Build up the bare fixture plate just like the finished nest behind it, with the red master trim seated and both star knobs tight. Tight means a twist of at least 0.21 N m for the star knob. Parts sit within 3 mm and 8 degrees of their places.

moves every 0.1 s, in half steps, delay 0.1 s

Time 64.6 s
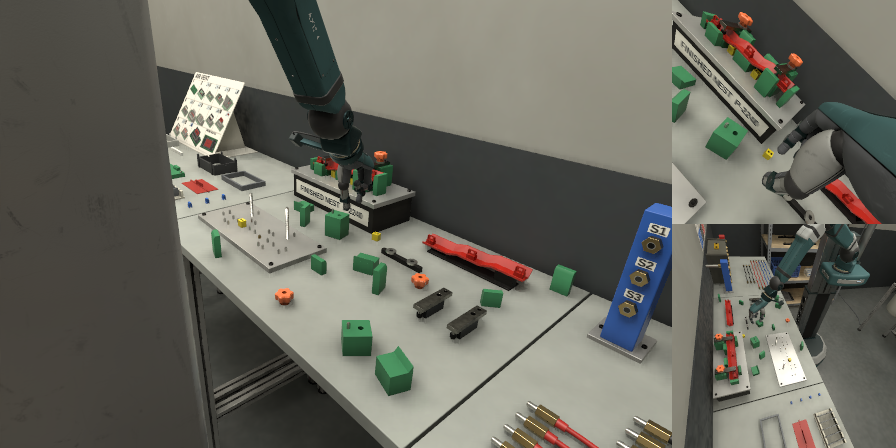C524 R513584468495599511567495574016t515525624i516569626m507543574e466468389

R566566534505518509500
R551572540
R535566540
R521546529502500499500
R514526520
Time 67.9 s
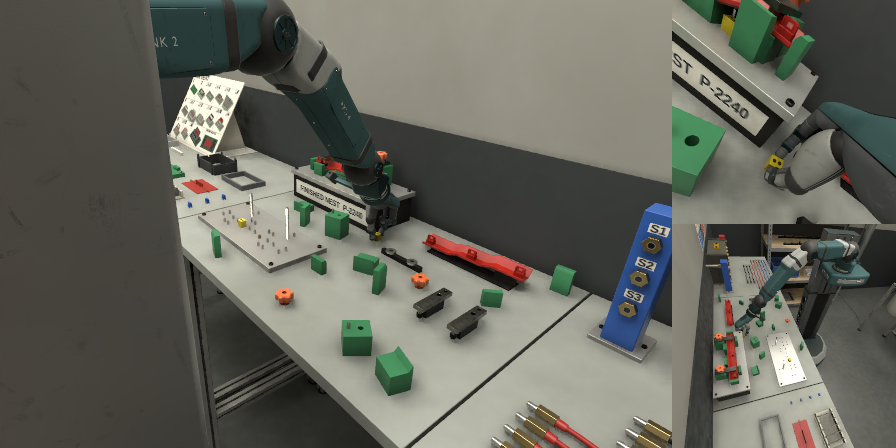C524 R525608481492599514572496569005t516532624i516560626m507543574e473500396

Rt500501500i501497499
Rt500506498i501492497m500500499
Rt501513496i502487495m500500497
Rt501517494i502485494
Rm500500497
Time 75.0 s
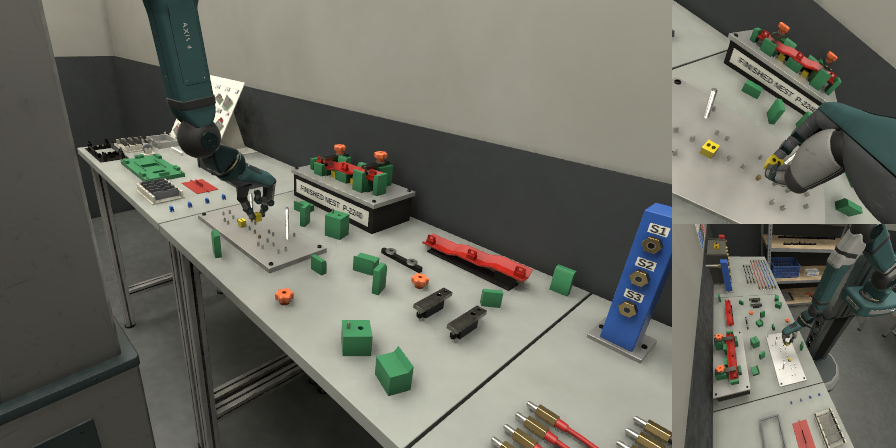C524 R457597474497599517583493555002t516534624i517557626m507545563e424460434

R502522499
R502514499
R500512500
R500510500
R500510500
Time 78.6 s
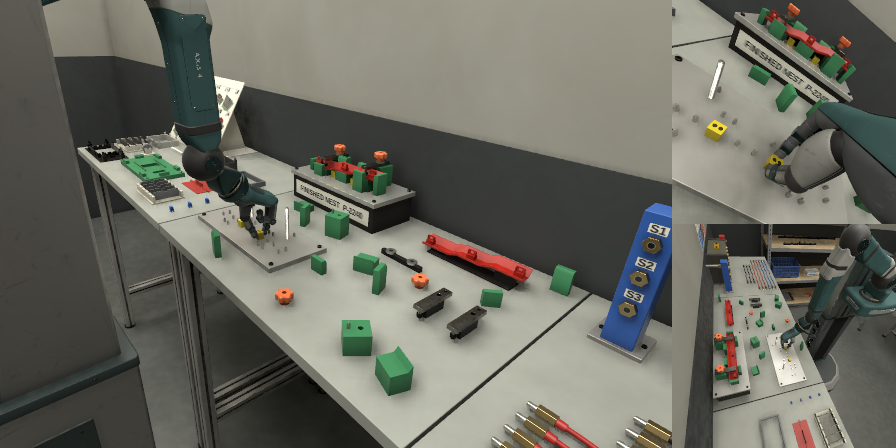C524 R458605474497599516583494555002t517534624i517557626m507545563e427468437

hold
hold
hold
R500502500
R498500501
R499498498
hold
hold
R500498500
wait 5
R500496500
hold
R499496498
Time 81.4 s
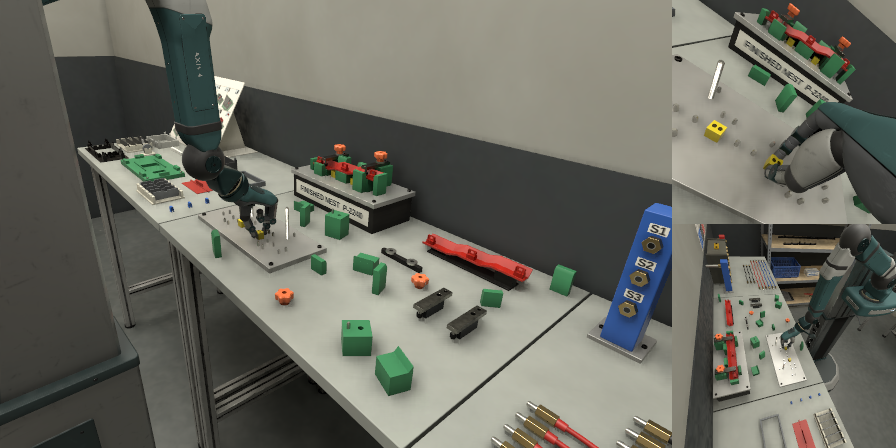C524 R458605474497599516583494555003t516533624i517558626m507545563e427468437

Rt500496500i500504500
Rt500494500i499508500m500499503
Rt499495500i499506500
Rt499499500m500499507
Rm500499504
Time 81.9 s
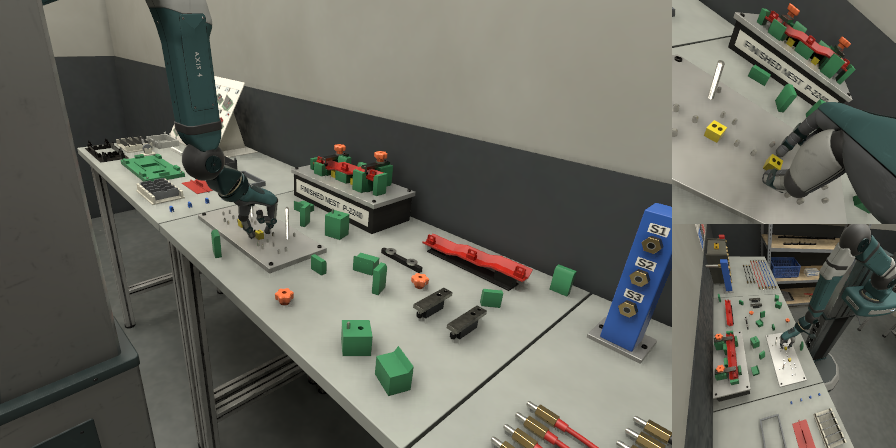C524 R458604474497599516583494555013t516527624i516566626m507544566e427468437

Ri499500499
Rm499500502
hold
Rm500500502
Rm500500502
R499496498m500500502
R497492499i500499500m500500502
R498478501m500500502
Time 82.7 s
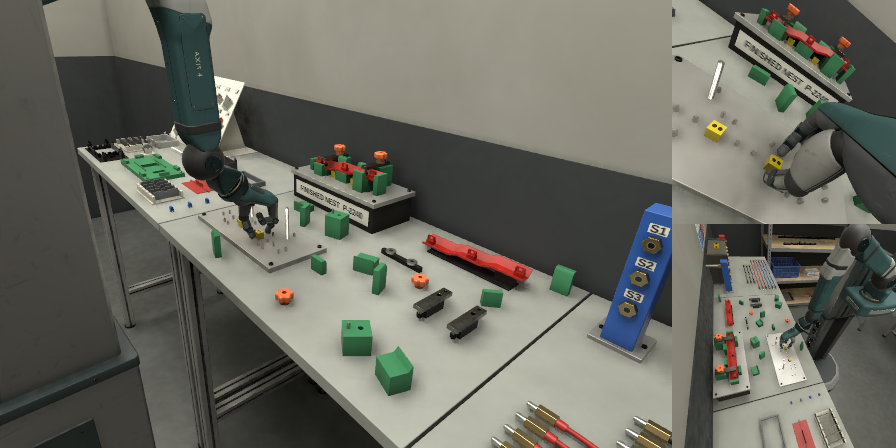C524 R457604473497599516583494555011t516528624i515566625m506543572e427467437

R499462503t499498500i500501500m500500502
R502438508t500498500
R503416512501500502500
R509410527502502503500t500489500i500512500
R516422544504504507500t500493500i500508500
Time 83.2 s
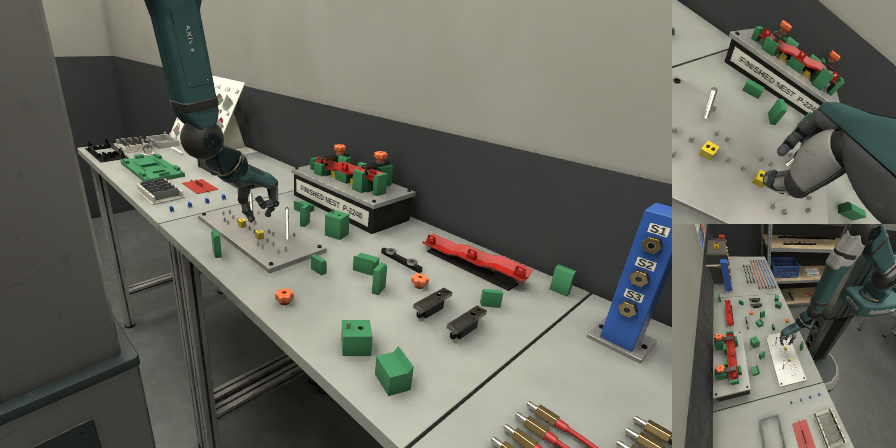C524 R458590475497599516583494555014t515526624i515567625m506543574e420454431

R514442564507504508500t500489500i500511500
R500462576507500508500i500507500
R483478586504494507500t500489500i500510500
R466490589503490505500t500495500i500504500
R459496593503488505500t500490500i500509500
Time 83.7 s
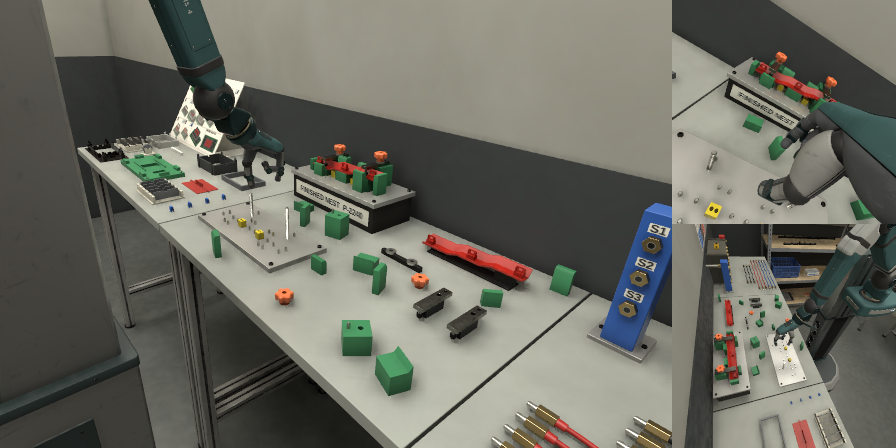C524 R456578496490597520582497556038t515510625i515584625m506543574e413451434

R456498597505488504500t500496500i500501500
R455500598505490504500t500491500i500509500
R455498598503490505500t500497500i500503500
R456498597503490505500t500492500i500509500
R459498597503492505500t500497500i500503500
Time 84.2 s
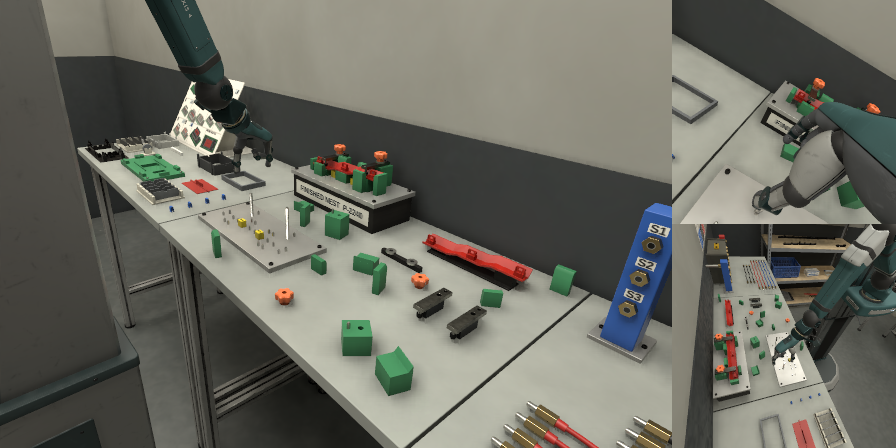C524 R445578520483596521577499564051t515502625i515592626m506543574e408457443

R460500595503492505500t500493500i500507500
R464500594503492505500t500497500i500503500
R466500593503494505500t500493500i500506500
R466500589503494505500t500497500i500502500
R465500583t500495499i500505499
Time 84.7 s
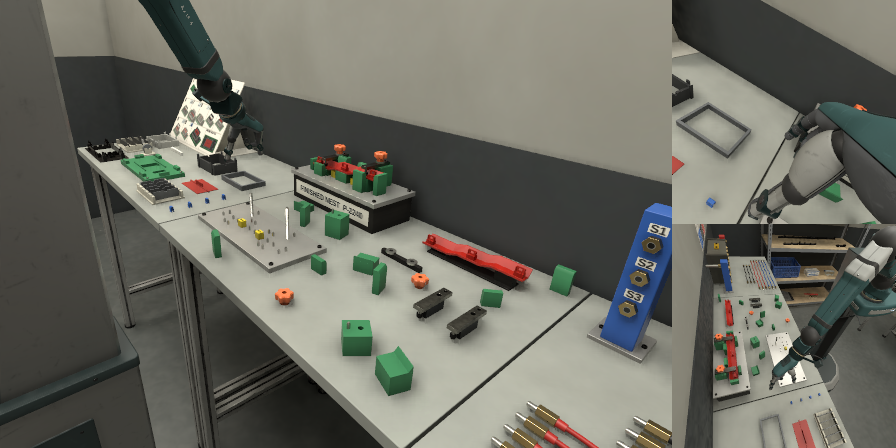C524 R437578542478595521573501568063t515493625i515600625m506543574e404467453

R466500577504496502500t500499500i500501500
R473502562504496502500t500497499i500503499
R481502543
R488502523
R494500510501500502500
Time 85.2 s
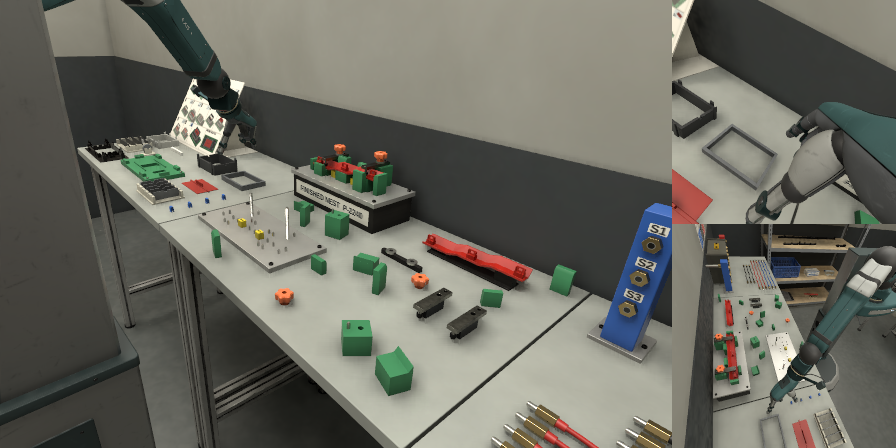C524 R430578558475594522571502571068t515490624i515603624m506543574e401475458

hold
R500498500500500500500
hold
B496500500
B486500499
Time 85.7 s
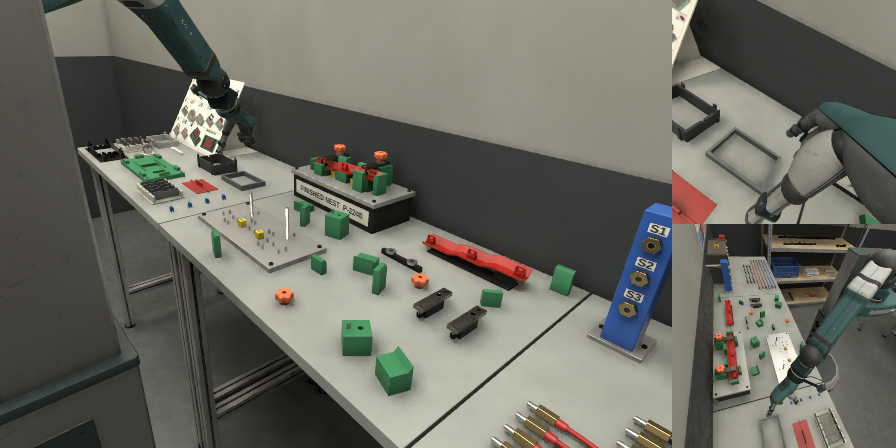C524 R430578558475594522571502571069t515489623i515604624m506543574e401475458

B471500498
B457500497
B446500496
B439500495
B435500495
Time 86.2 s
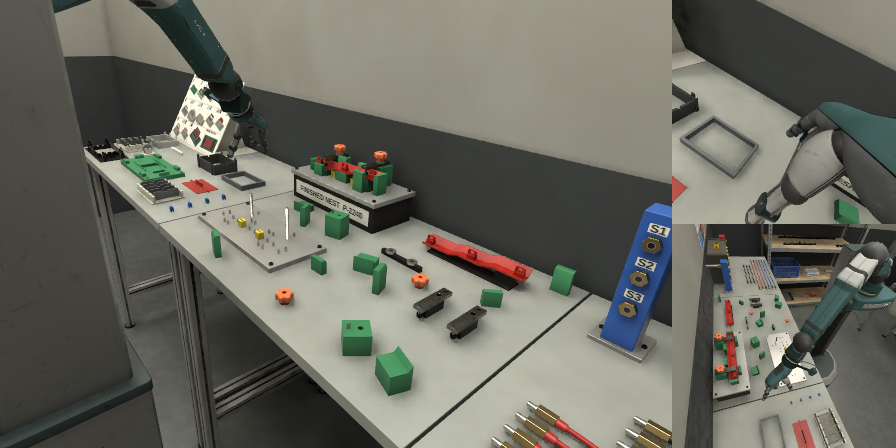C524 R444578543475594522572502570069t515489623i515604624m506543574e416475441

B436500494
B441500494
B450500495
B461500496
B474500497
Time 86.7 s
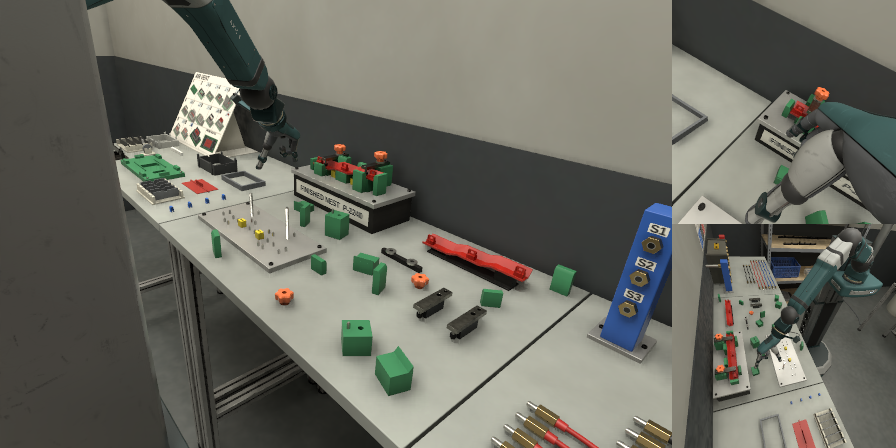C524 R466578519475594523573502569069t515489623i515604624m506543574e435475419

hold
hold
hold
hold
hold
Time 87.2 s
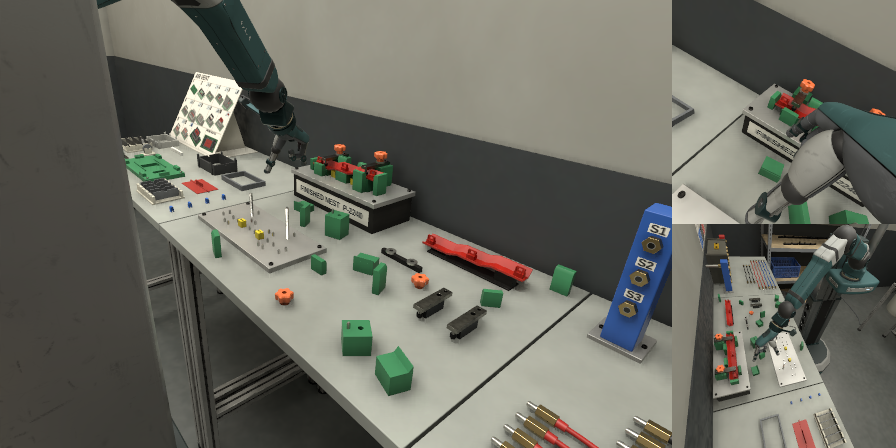C524 R469578515476594523573502568069t515489623i515604624m506543574e437475417

hold
hold
R501512502
R504522500
R507536500
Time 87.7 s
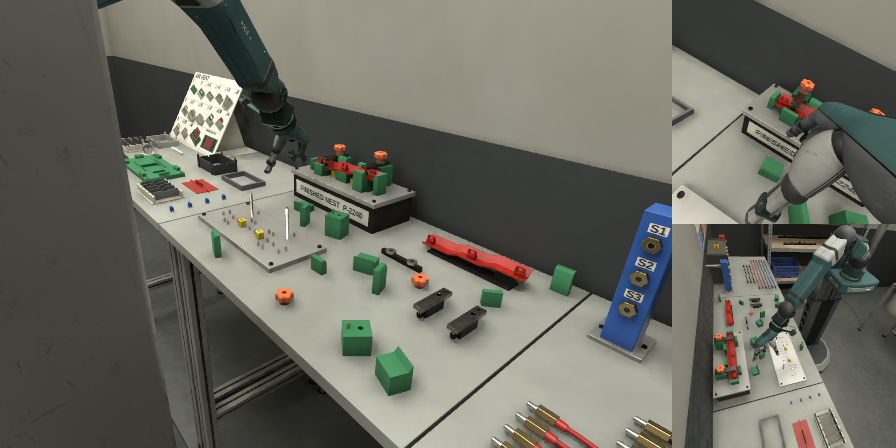C524 R470580515476594523573502568069t515489623i515604624m506543574e437476417

R507542500499500498500
R507550500499498498500
R507550500
R507550500
R506546503502500499500
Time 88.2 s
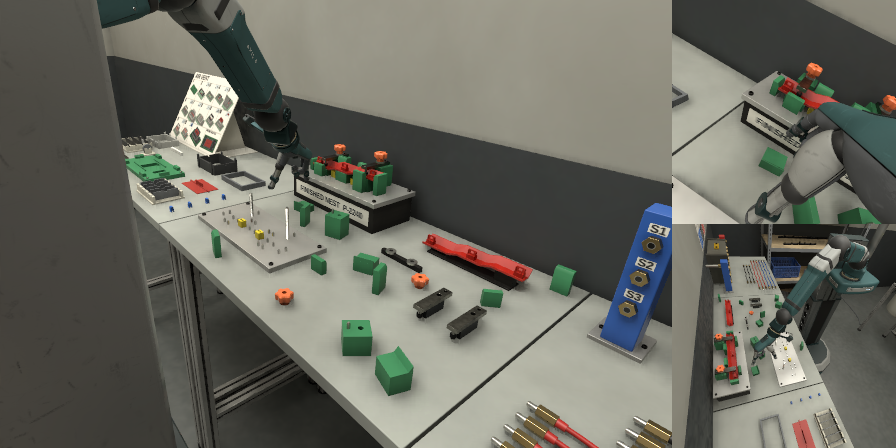C524 R472591516476595522573502569069t515489623i515604624m506543574e439486420

R505542501
R505534501
R504524500
R503518501
R503514501500500500500
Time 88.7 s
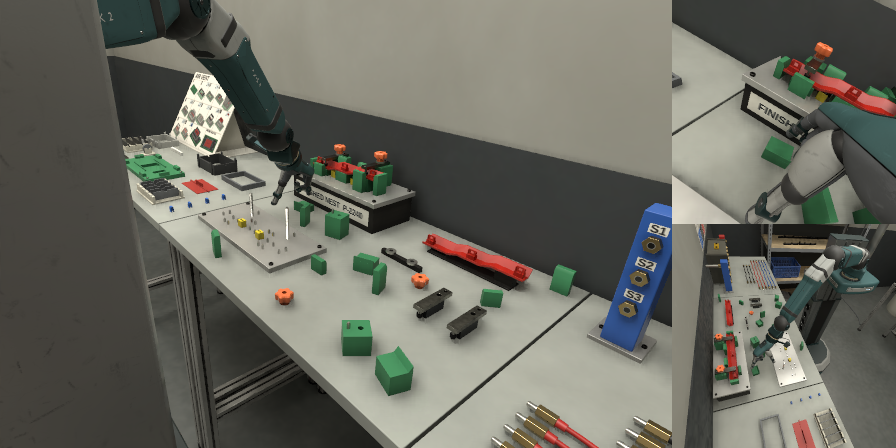C524 R473600516477595523573501569069t515489623i515604624m506543574e440493421

R500512500
hold
R500502500
hold
hold
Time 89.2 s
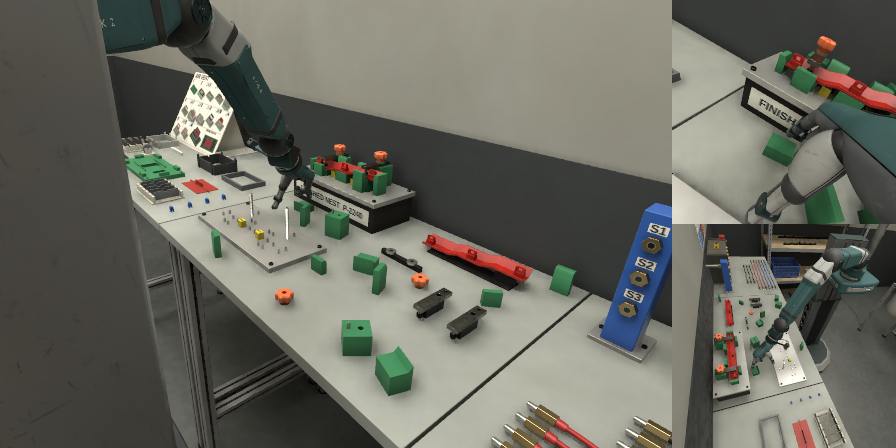C524 R473602516477595522573501569069t515489623i515604624m506543574e440494422

hold
R503502501
R506504503
R510506506
R509506508500502500500
R507506508
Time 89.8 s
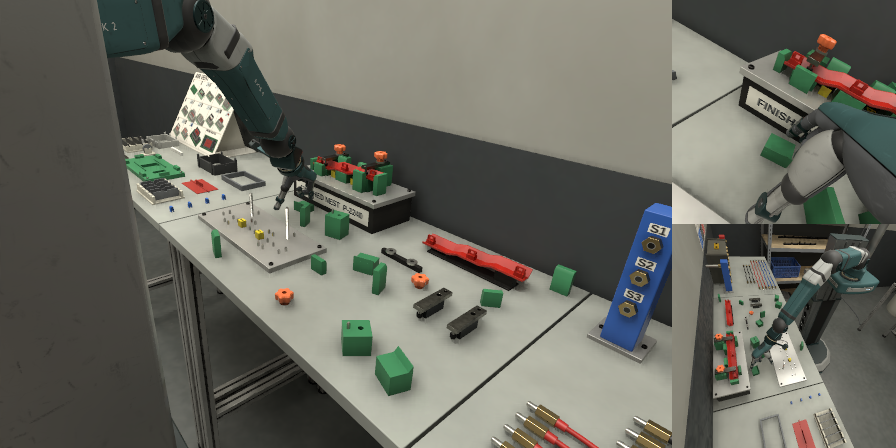C524 R475603517477595522573502568069t515489623i515604624m506543574e441497422

R505508504
R503512501
R503512501
R501510502
R500510500
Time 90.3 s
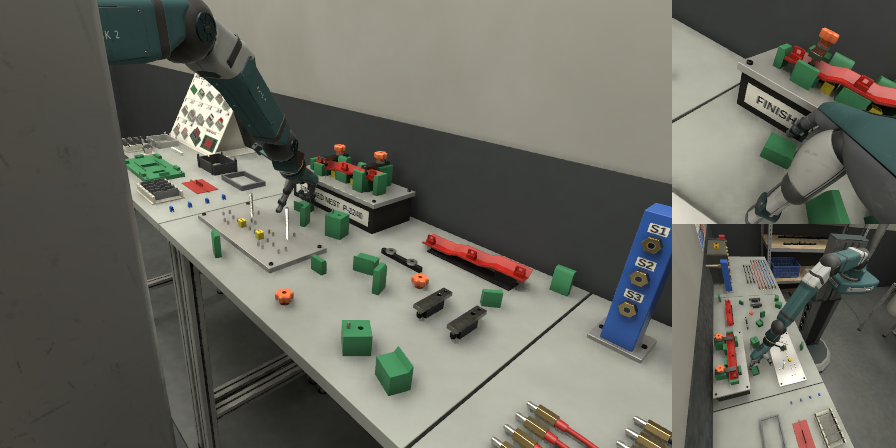C524 R475606518477595522573502568069t515489623i515604624m506543574e441500422

R499510498
R500508500
hold
hold
hold
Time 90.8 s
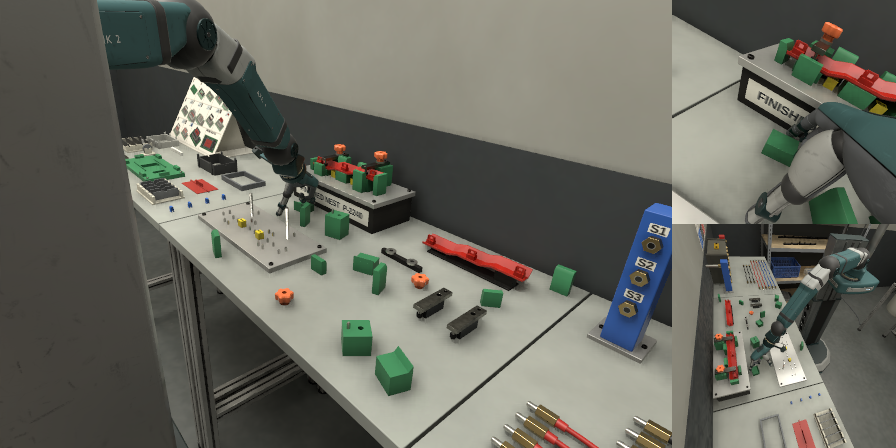C524 R475607518477595523573502568069t515489623i515604624m506543574e441502422

Rt500505502i500497501
R500498500t500510502i500493502m500500499
R501498502t500507501i500495501m500500501
Rt500503500i500496500
R503502501i500498499m500500501
R503502501i500497500
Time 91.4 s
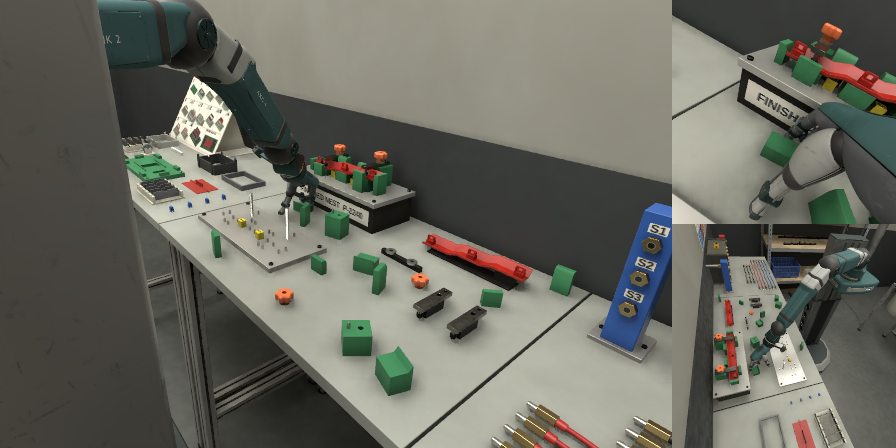C524 R476607518477595523573502568058t515497625i515596625m506543575e441502422

R504502502t500507499i500496500
R504500502t500507499i500495500
Rt500509500i500491500
R501500502t500503500i500496500
R502500503t500503500i500496500
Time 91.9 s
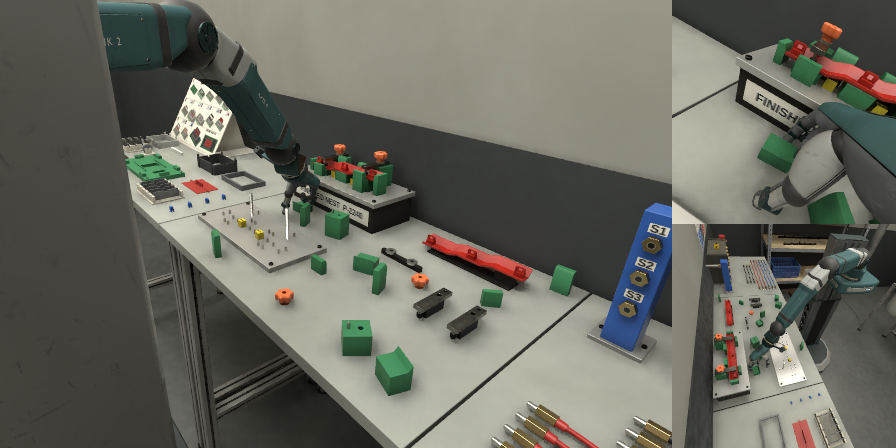C524 R476607519477595523573501568045t515505625i515588626m506543575e442503422

Rt500502500i500496500
R503500501t500510500i500490500
R503500501t500510500i500496500
R504500502i500495500
R501500502t500502500i500497500
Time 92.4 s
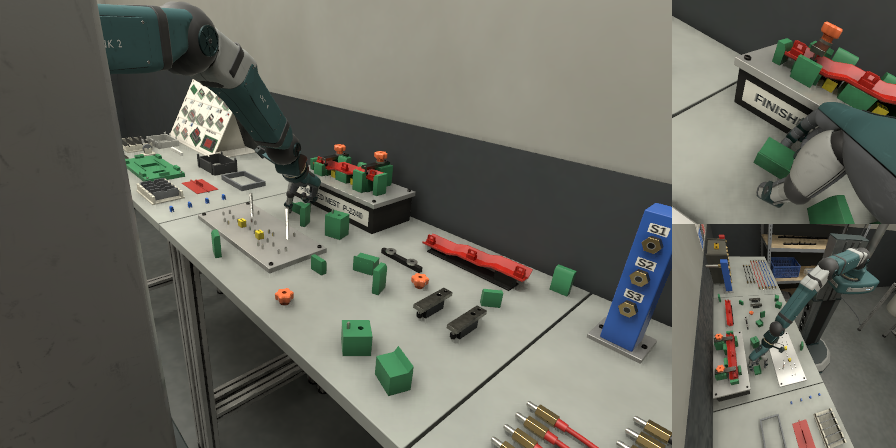C524 R477607520477595522573502568032t515515625i515581626m506543575e442504422

Rt500497500i500499500
Rt500502499i500495499m500500499
Rt500501500i500499500
R501498502501502502500t500504500i500496500
R506498503503508505500t500499500i500501500
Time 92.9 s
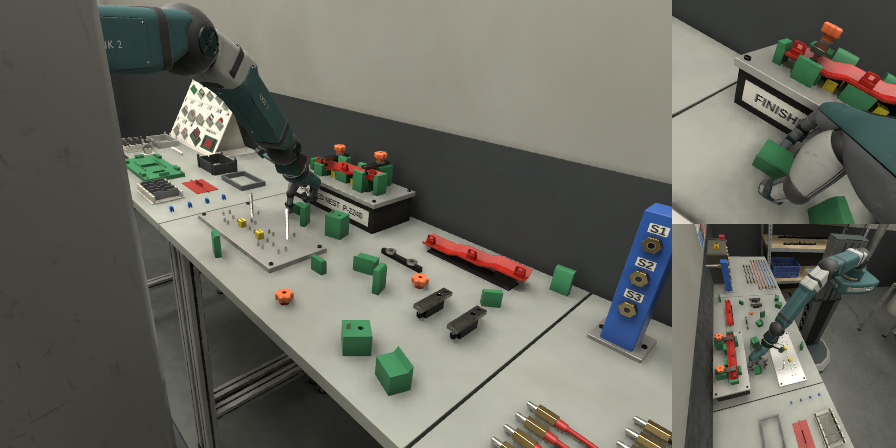C524 R477607520477595523574502568028t515516625i515577625m506543574e442504422

R509498504505514509500t500499500
R507498500506516510500t500499500i500502500
R504498500508514509500t500501500i500499500
R503498498507514508500i500499500
R504500500504512507500
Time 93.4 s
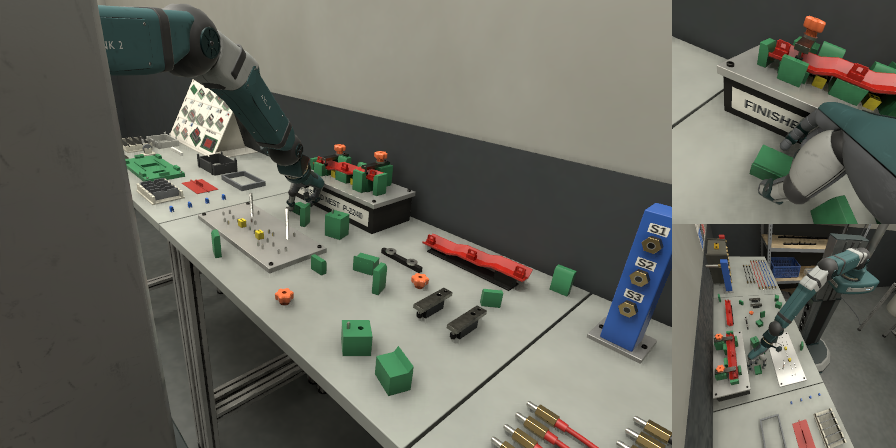C524 R478607520473591531581505558028t515516625i515576625m506543574e443504422

R503498501503506505500t500501500
hold
hold
hold
R502502499t500502500i500498500
R502504499500500500500t501507499i501493499m500500499
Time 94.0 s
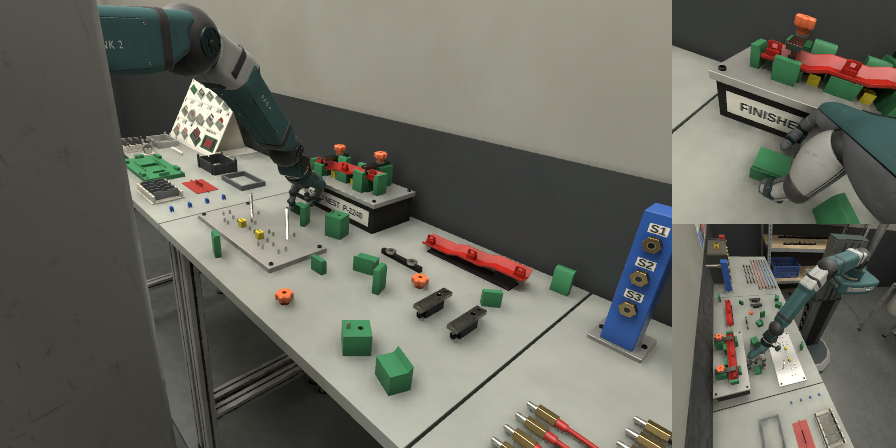C524 R479607521472590533583506556028t515517625i515576625m506543574e443504422

Rt500505500i500495500m500500501
Rt500504500i500496500m500500501
Rt499503500i499497500
Rt500504500i500496500
Rt500502500i500498500
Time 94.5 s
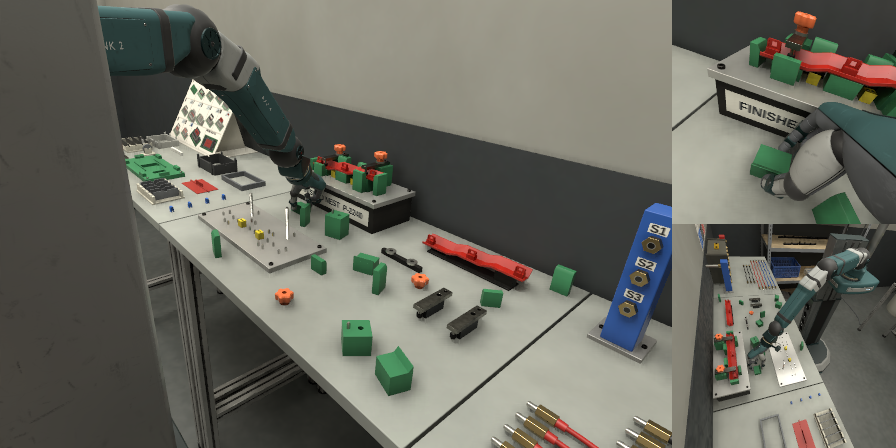C524 R479607520472590533583506556018t515523624i515570625m506543574e443505422

Rt501509498i502491498m500500498
Rt501517496i502484496m500500497
Rt501519495i502482495m500500497
Rt501519495i502481495m500500497
Rm500500497
Rm500500497
Rt502519495m500500497
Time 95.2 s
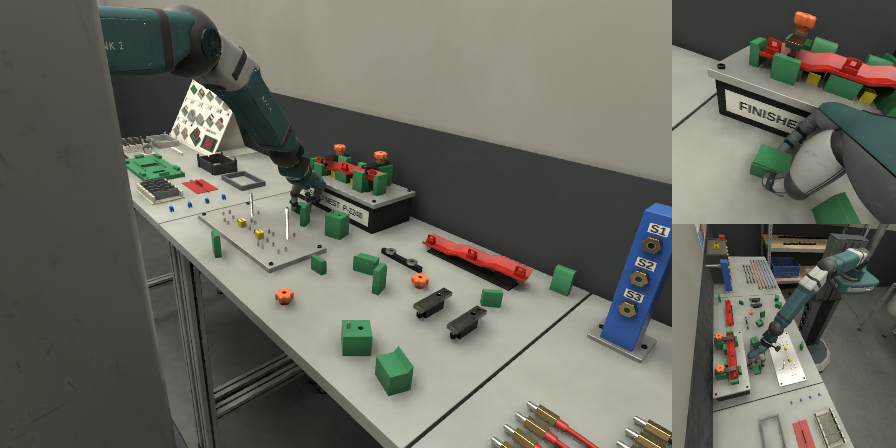C524 R479607520472590533583506556017t515524624i515569625m507543569e443505422

hold
R500496500m500500497
R499490498
R495472496m500500497
R491452492
R484430484
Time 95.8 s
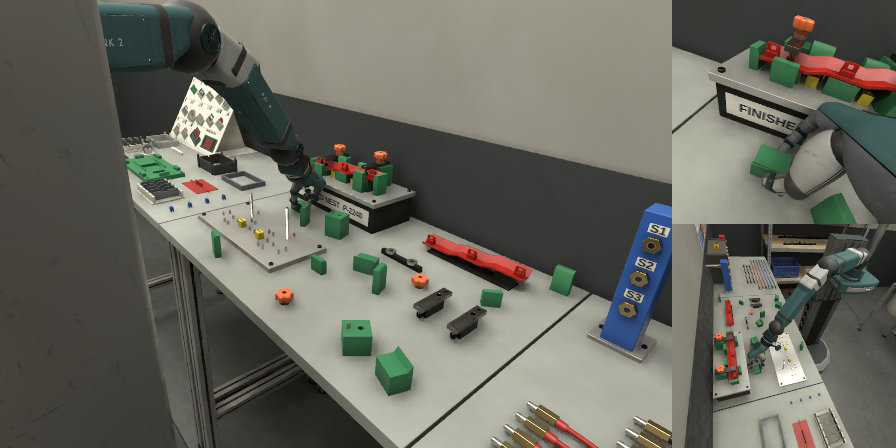C524 R478603520472590533583505556017t516524624i515569625m507543565e442499421

R479418475500498500500t501519495m500501499
R473416460
R466424446
R460442431497500502500
R457462421
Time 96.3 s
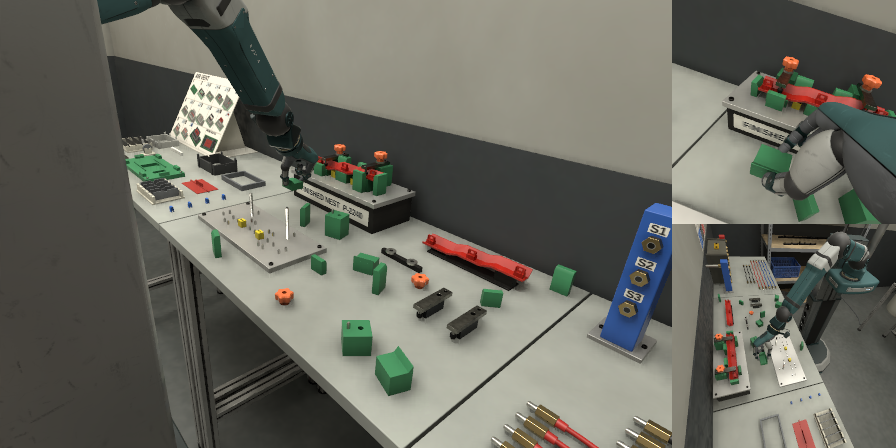C524 R472584510472590533582505557017t515524624i515569625m507544563e439473415

R459482413497502502500
R464494410
R468502408498502501500
R469504410498502501500
R470504420499504503500
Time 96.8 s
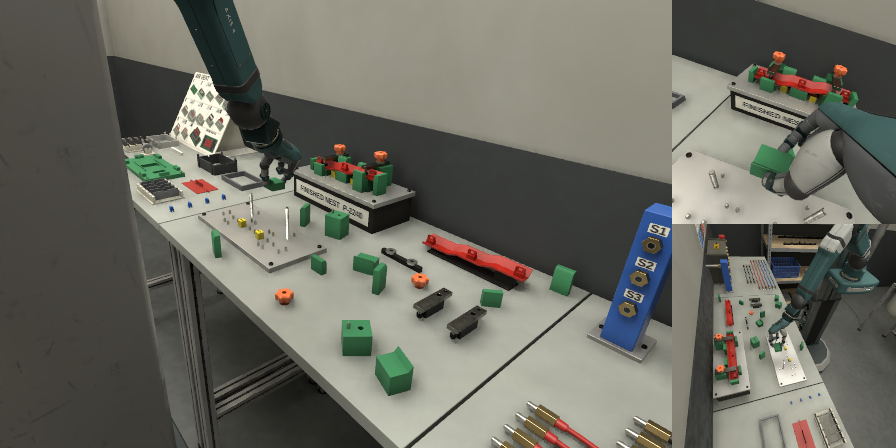C524 R463581488471590533583506555017t515524624i515569625m507544563e436458407

R474504432
R483502450
R489500465498500501500
R494498482498500501500
hold
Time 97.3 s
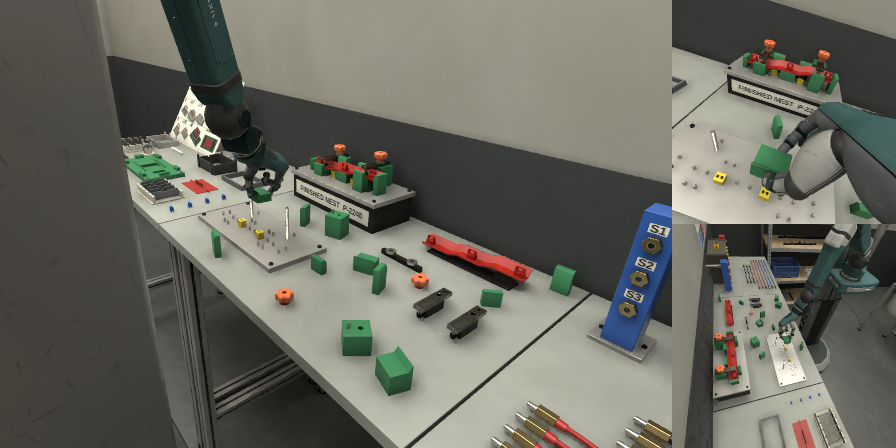C524 R459581473471590533584507554017t515524624i515569625m507544563e435453403

hold
hold
B504500501
B516500503
B533500506
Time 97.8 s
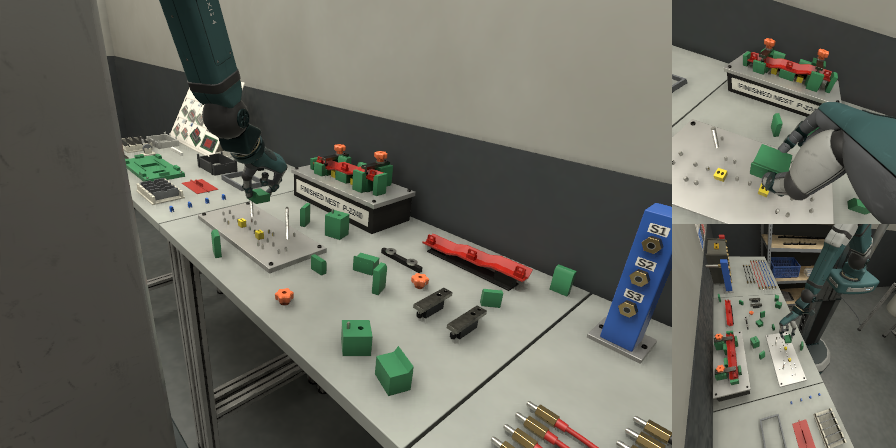C524 R457581475471590533584508554017t515524624i515569625m507544563e433453405

B546500509
B552501511
B548501510
B538500507
B520500502
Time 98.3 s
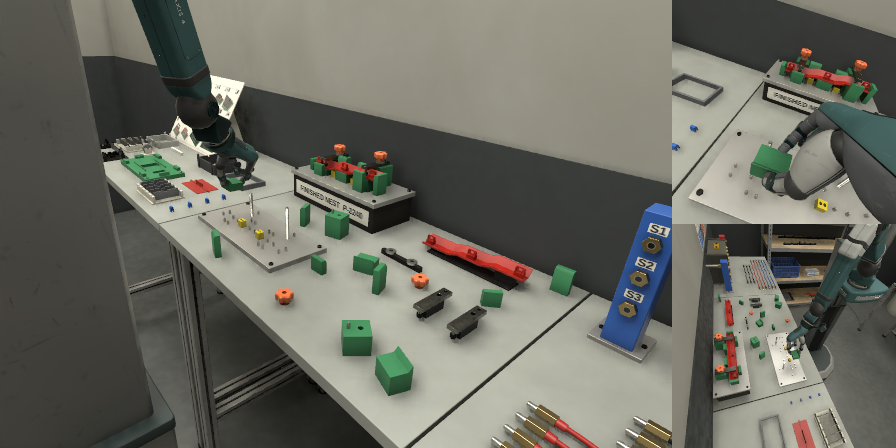C524 R438581494470590532582508556017t515524624i515569625m507544563e417453423

hold
hold
R501498497
hold
hold
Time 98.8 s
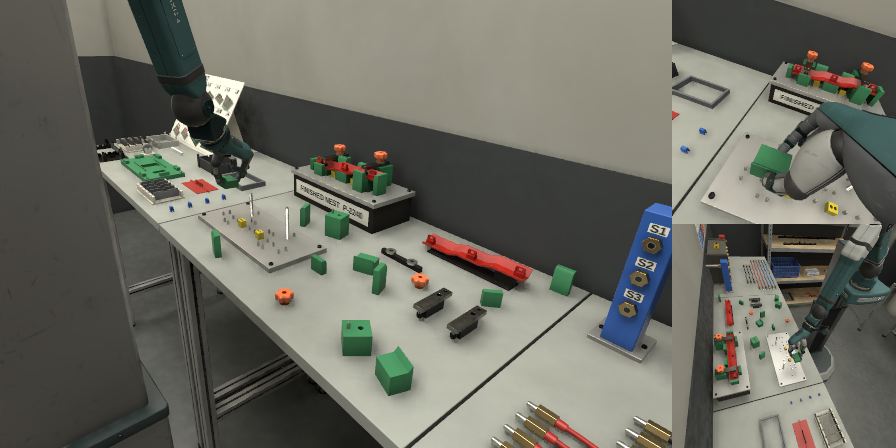C524 R437581496470590532582508556017t515524624i515569625m507544563e416453425

hold
R505512497501498497500
R507528496502498496500
R507546496503498494500
R507556496503498494500
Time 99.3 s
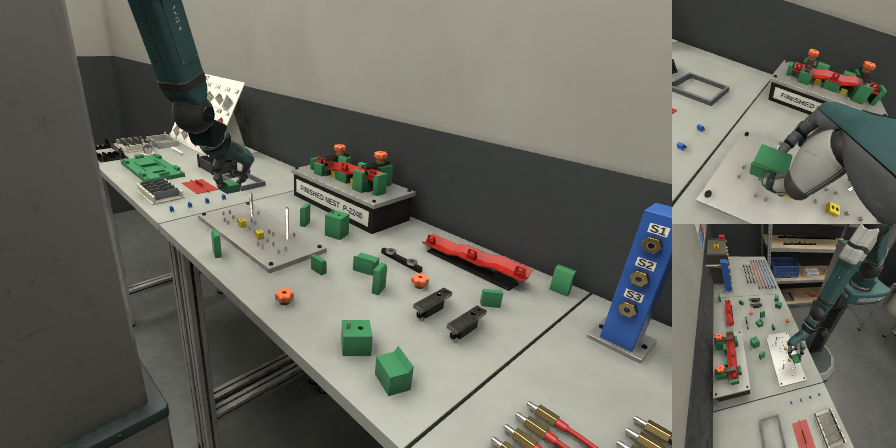C524 R438586495472590532582505558017t515524624i515569625m507544563e417457427

R505558497502498496500
R503550498
R502536499502500499500
R502524499
R503514501
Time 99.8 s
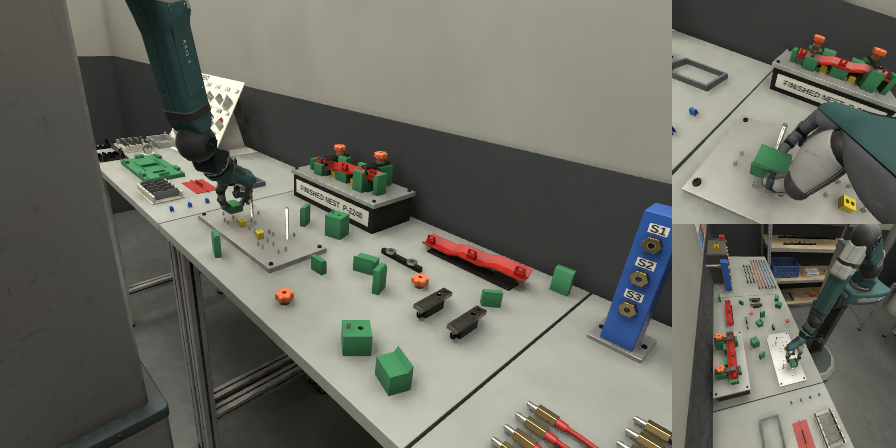C524 R439598495473590533581502558017t515524624i515569625m507544563e420467433

R504512502
R505510504
R505508504
R504508502
R502508503
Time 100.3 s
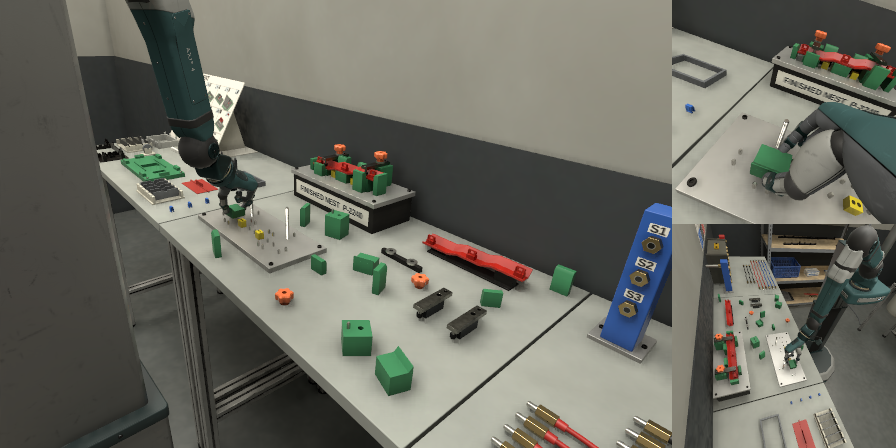C524 R440600496473590533581502558017t515524624i515569625m507544563e421469434

hold
hold
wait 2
R501502502501502502500
R501504502502504503500
R501506502
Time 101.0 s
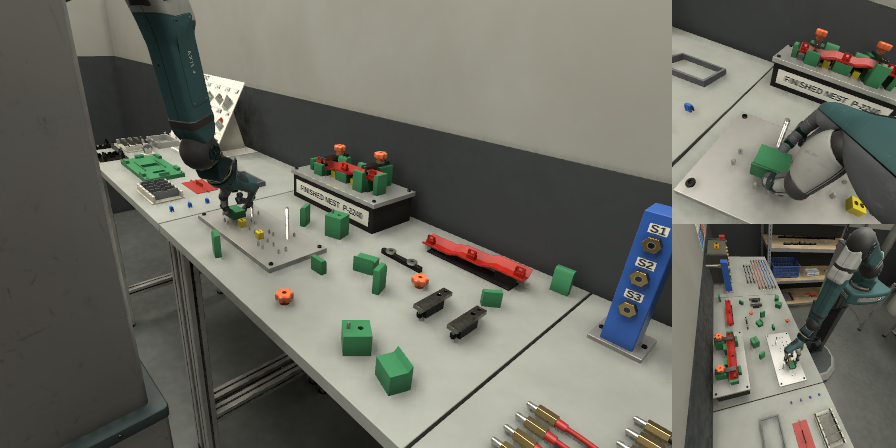C524 R440601496473590534582503557017t515524624i515569625m507544563e421471434

R500504500
hold
hold
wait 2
R500502500
R499504498
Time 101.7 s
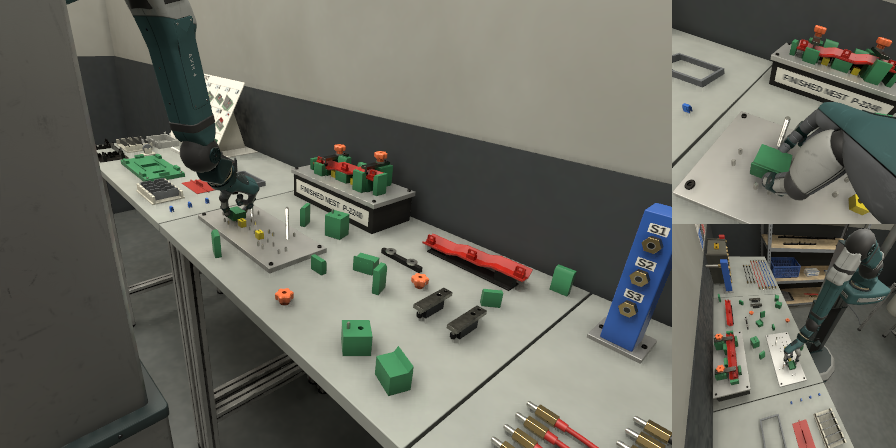C524 R440602496473590535582503557017t515524624i515569625m507544563e421471435

hold
R499502498
R500504500
hold
R500506500
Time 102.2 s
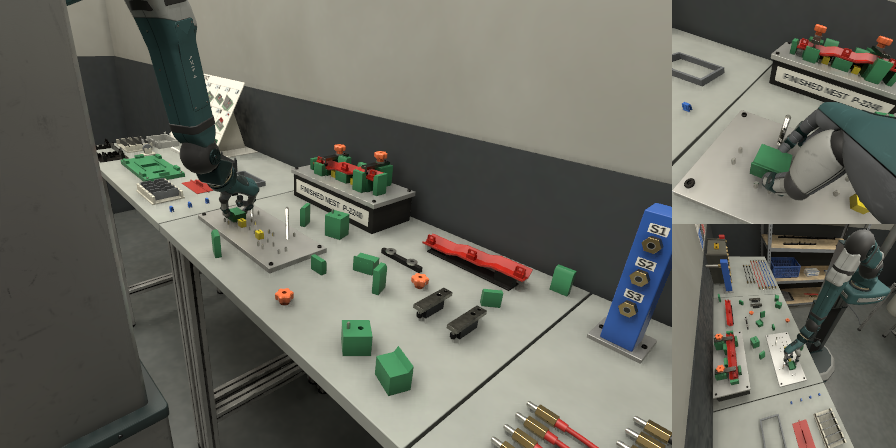C524 R440603496473590535582503557017t515524624i515569625m507544563e422472435

R500504500
R500504500
R501502502
R501502502
R500502500
